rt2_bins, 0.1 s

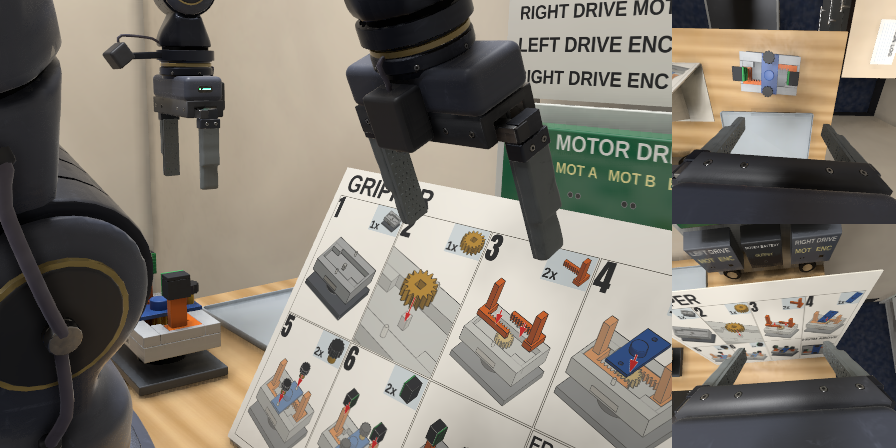R 352 -240 272, 43 0 -91, -1 -100 0, 110. L 404 275 233, 0 0 -100, 8 100 0, 110. Base. Camera -29 -571 379, 61 76 -22, 79 -62 1

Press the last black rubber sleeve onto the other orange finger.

0 128 128 128 128 128 128 0 128 128 128 128 128 128 0 128 128 128
